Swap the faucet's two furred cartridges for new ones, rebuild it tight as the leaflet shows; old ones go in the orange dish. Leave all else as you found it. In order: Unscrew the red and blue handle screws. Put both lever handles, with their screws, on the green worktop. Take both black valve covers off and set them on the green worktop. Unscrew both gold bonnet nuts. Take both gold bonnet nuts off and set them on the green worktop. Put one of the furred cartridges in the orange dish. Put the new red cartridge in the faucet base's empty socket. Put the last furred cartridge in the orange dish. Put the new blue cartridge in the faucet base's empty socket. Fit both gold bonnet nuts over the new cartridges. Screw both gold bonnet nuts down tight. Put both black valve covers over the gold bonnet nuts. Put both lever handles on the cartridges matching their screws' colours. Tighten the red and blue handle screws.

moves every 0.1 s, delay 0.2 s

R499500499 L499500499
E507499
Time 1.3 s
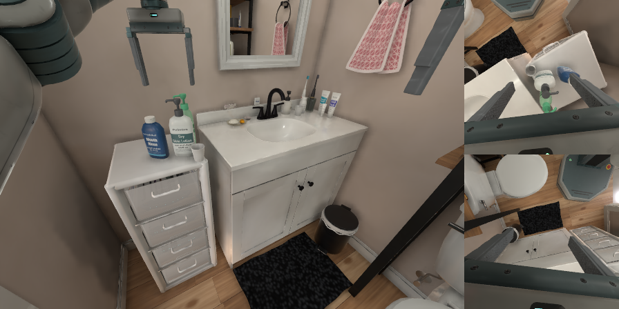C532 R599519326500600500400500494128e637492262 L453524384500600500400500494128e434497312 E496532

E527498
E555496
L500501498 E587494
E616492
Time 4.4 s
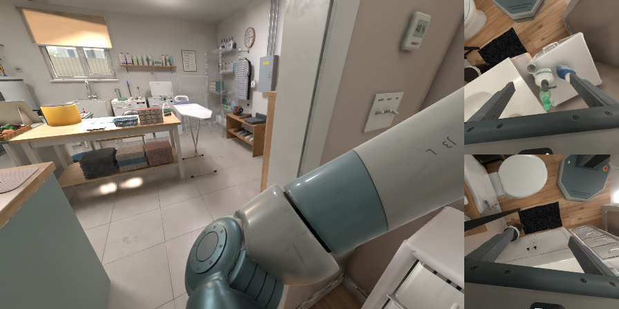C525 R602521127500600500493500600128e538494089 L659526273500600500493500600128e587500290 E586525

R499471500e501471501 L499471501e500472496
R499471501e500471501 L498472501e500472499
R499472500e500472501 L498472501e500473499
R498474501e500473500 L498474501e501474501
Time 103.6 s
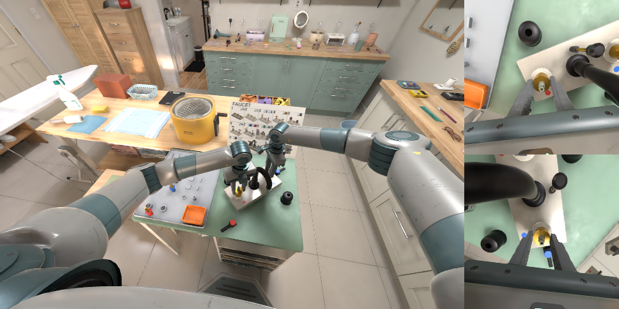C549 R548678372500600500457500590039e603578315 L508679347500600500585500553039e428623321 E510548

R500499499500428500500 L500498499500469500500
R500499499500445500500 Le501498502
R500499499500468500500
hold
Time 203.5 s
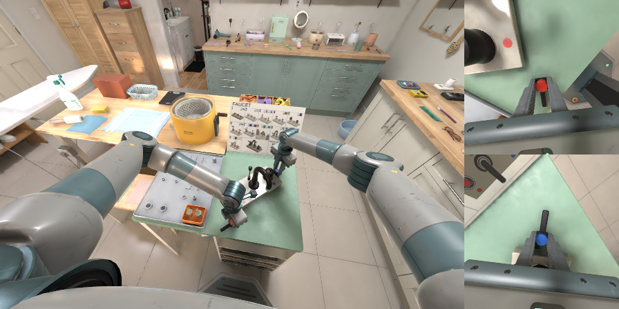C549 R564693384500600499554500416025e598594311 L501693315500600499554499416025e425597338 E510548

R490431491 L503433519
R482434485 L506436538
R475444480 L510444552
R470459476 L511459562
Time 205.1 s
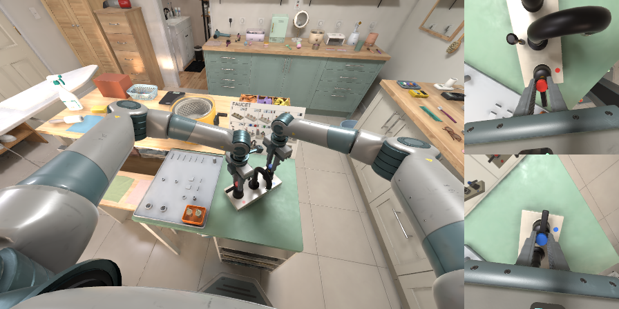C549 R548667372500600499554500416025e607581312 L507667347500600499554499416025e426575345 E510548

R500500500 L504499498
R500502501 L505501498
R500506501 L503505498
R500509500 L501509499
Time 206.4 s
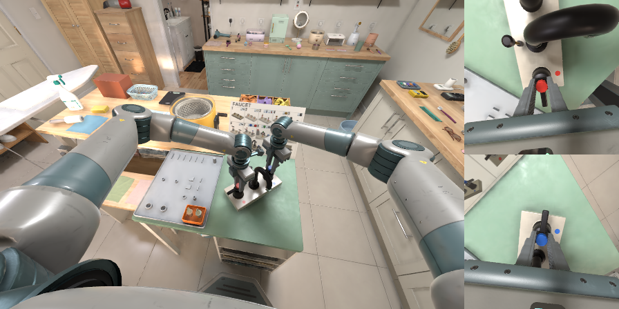C549 R549671372499600499554500416025e606584312 L509671347500600500554500416025e428578345 E510548

hold
R500498499500500500500
R499497499 L499497499
R499491499 L499491499
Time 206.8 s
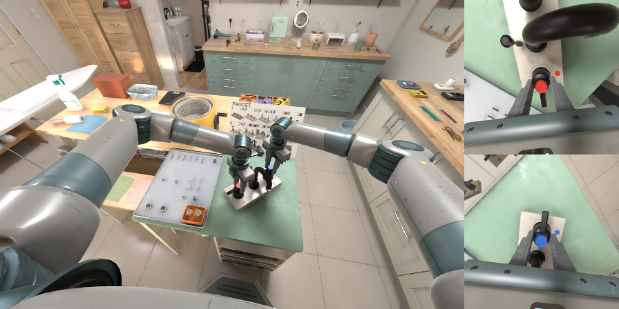C549 R549672372500600500554500416038e606584312 L509672347500600500554500416038e428578344 E510548

R499485499500497500500 L498484498500497500500
R499485499500478500500e499488504 L499485498500477500500
R500491499500456500500e498489504 L500491498500454500500
R499496499500438500500e497490504 L500497499500436500500
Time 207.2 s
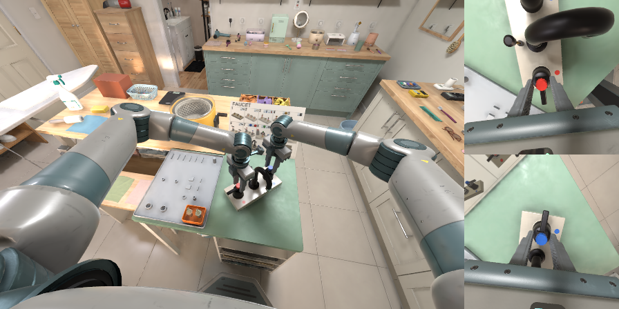C549 R549669372500600500560500420038e606582312 L508668347500600500560500420038e427576345 E510548

R499498499500430500500 L500499499500429500500
R499499499500427500500 L500499500500427500500
R499499499500426500500 L500500499500426500500
R499499499500426500500 L500500499500426500500e499517495
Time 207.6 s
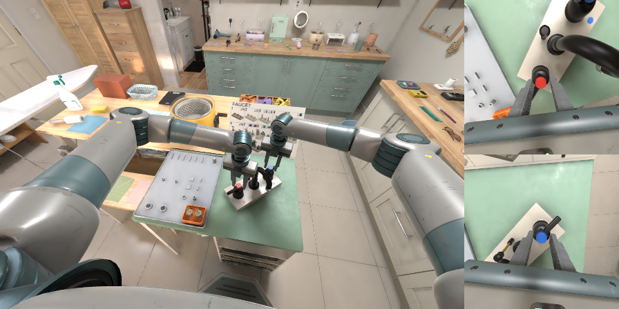C549 R549668372500600500598500482038e606578313 L509668347501600500599499484038e426581343 E510548

R500499499500427500500 L500500499500426500500
R500499499500427500500 L500499499500429500500
R500499499500426500500 L500499499500434500500
R500499499500426500500 L500499499500448501500
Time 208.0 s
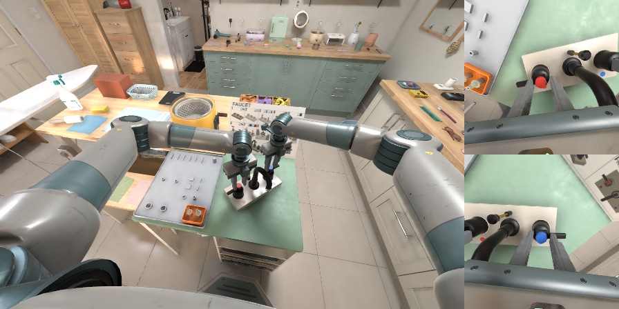C549 R548668372501600500578500562038e606576314 L509668347501600500577500564038e424587341 E510548

R499499498500426500500 L500499499500469501500
R499498499500427500500
R500498499500426500500
R500499499500426500500
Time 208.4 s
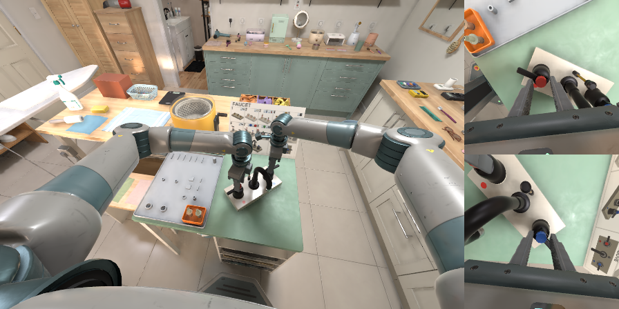C549 R548668372500600501504499600038e606575314 L509668347500600500541500591038e425591340 E510548

R500499499500426500500
R499499499500427500500
R499498499500427500500e495493504
R500499498500432499500
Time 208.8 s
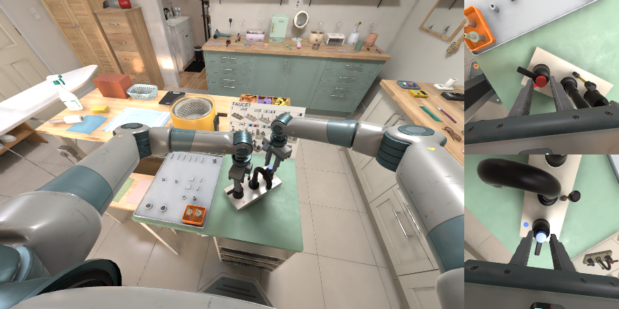C549 R548668372500600501420499560038e606573315 L509668347500600500540500591038e425591340 E510548

R500499499500452499500
R500499499500475500462 L500499499500500500462
hold
R500499499500498500500
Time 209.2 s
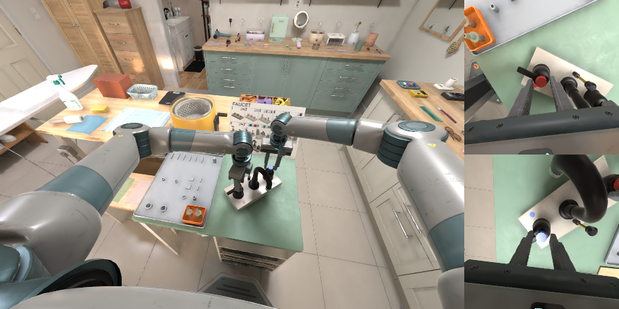C549 R548668372500600500401500513038e605571315 L509668347500600500541500591037e425591340 E510548

hold
R499499499500505500500
R499500499500526500500 L501501500501501499500
R499502498500549500500 L501502500500507499500
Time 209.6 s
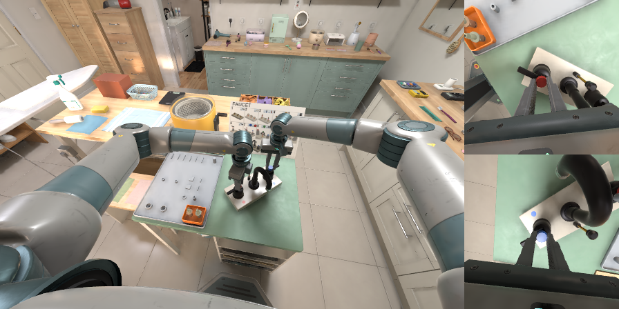C549 R548668372500600500401500512024e605571316 L508668347500600500541500591024e425591340 E510548

R499502499500566500500 L501502500500527499500e502491503
R499502499500572500500 L501502500500548500500
R499502499500574501500 L501502500500564499500
R499502499500574501500 L501502500500572499500
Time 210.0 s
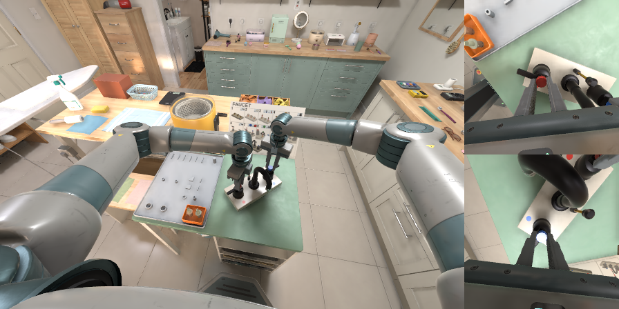C549 R548668373501600500427500569024e605573316 L509668347500600500561500579024e425589342 E510548

R498502499500575501500 L501502500500574499500
R498503499500575500500 L501502500501575499500e505483506
R498503500501575500500 L502502500501574499500
R498503500501575500500 L502502501500574499500
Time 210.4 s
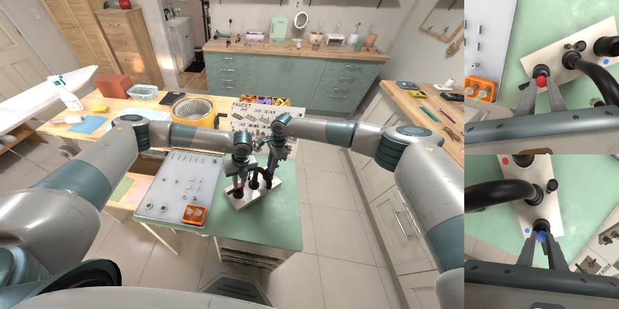C549 R549668373501600500515500599024e605575315 L508668347499600500600501497024e426583344 E510548

R498503500501575501500 L502502501500574499500
R498502501501575501500 L503502500500575499500e507484505
R498502501501574501500 L503502500500575499500
R499503501501574500500 L504502500500575499500
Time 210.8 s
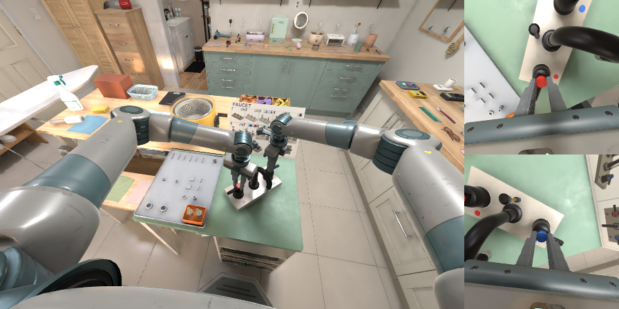C549 R549668373501600499578500562024e606577315 L508668347499600500572500430024e427578346 E510548

R499503502501575500500e498507499 L504502500500575499500
R499503501501575500500 L504503499499575499500
R499503501501575500500 L504503499499575499500
R500503501501575500500 L504503498499575499500e508487503
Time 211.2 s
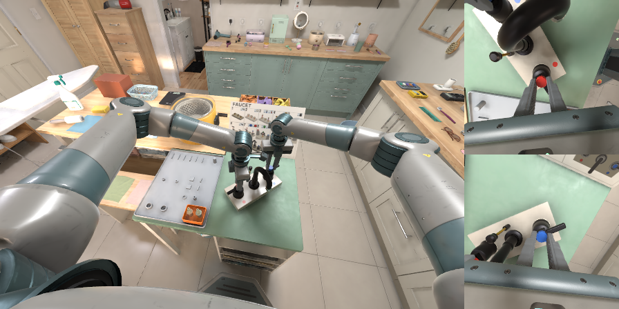C549 R549668373500600499598499482024e606579314 L508668348499600500494500400024e429572347 E510548

R500502501501575500500 L504503498499575499500
R500502501501575499500 L504503498499575499500
R501502501501575499500 L504503497499574499500
R501502501501575500500 L504503497499574500500
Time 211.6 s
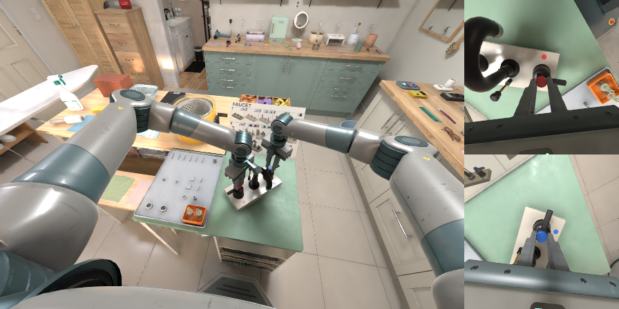C549 R548668372500600499541499409024e606582313 L508668348500600501414500448024e431567347 E510548

R501502501501571500500 L503503497499574500500
R501502500500552500500e497516496 L503503497499575500500e509491502
R501502500500531500500 L502503497499572500500
Re497514496 L502503497500553500500
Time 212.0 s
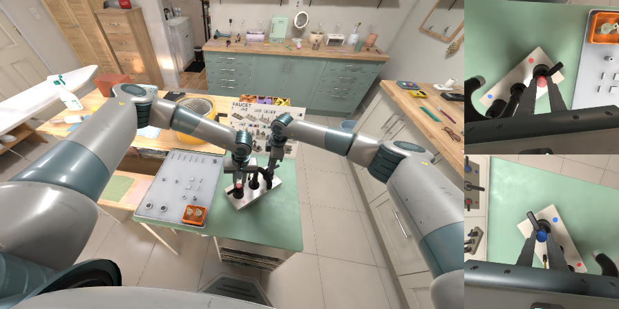C549 R548668372500600500475499403024e606585312 L509668348500600500402500520024e432564348 E510548

L502503497500530500500
hold
hold
hold
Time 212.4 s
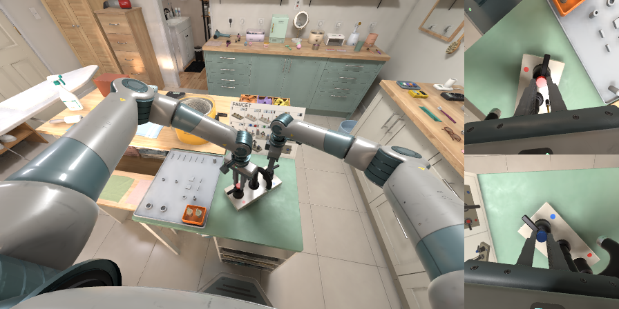C549 R548668372500600499464499407024e606588311 L509668347500600500421499562024e434561348 E510548

hold
R501502500501501500515 L501502498500501500515
hold
hold
L500499499500500499500
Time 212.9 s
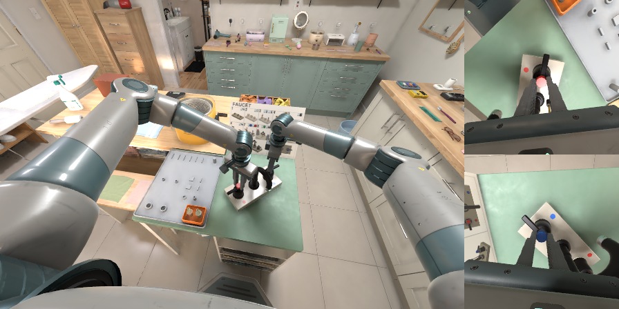C549 R548669372500600500464500407039e606589310 L509669347499600500422499563039e434562348 E510548

L500499498500489499500
R500499499500498500500 L499499498500467500500
R500499499500488500500 L499499498500445500500
R500500499500467500500 L499499499500432500500e497509499
